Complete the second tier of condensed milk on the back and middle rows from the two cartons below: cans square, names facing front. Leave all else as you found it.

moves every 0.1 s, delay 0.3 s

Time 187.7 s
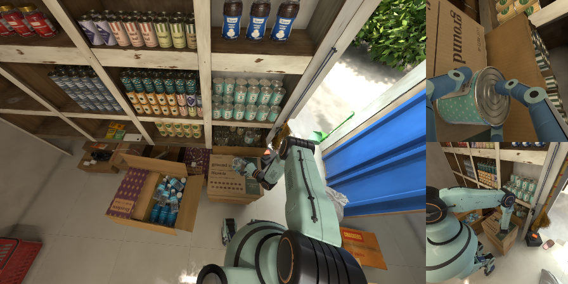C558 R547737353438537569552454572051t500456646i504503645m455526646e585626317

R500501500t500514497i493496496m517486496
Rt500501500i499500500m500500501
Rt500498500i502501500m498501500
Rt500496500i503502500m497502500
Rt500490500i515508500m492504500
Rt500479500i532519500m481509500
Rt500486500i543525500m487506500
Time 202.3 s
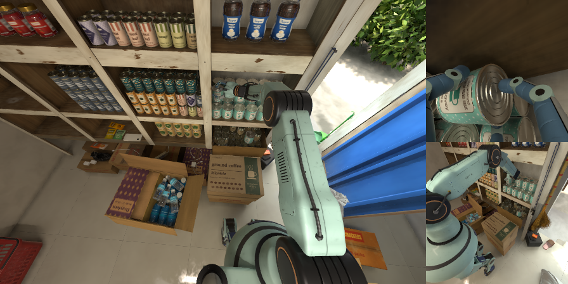C558 R510645436432538563546455576055t500453646i509506645m458524646e554575323

R499499503
R498500505i485491491m533476487
R498501505
R499501505
R500501503m533475486
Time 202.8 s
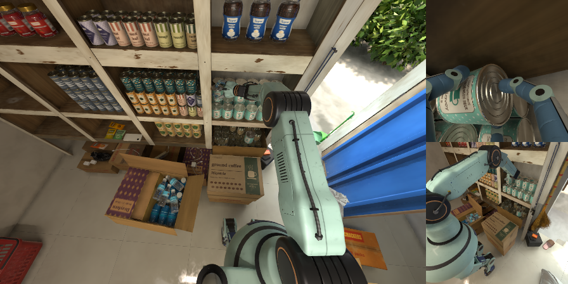C558 R510645437432538563546454576055t500453646i509506645m458524646e554576323

R500502501
R500502501
R500502500
R500501500
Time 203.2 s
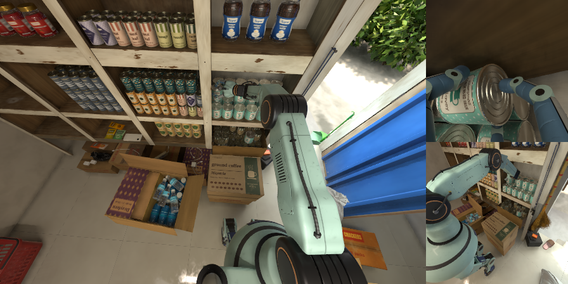C558 R509646439432538563546455576055t500453646i509506646m458525646e554579324

hold
hold
R500501500t499521495i489493493m526482492
Rt500507499i496498498m509493499
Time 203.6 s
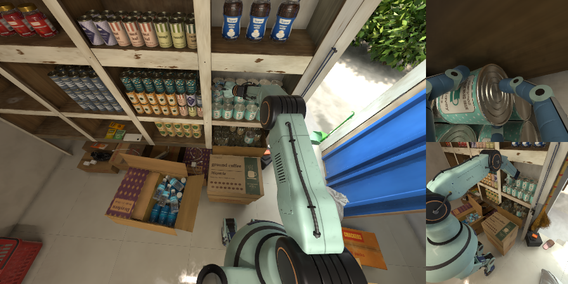C558 R509647440432538563546454576055t500453646i509506646m458525646e554581324

R500500499t500499500i501501500m499500500
Rt500497500i502502500m497501500
Rt500496500i504503500m496502500
Rt500485500i526515500m487506500
Rt500488500i534519500m487506500
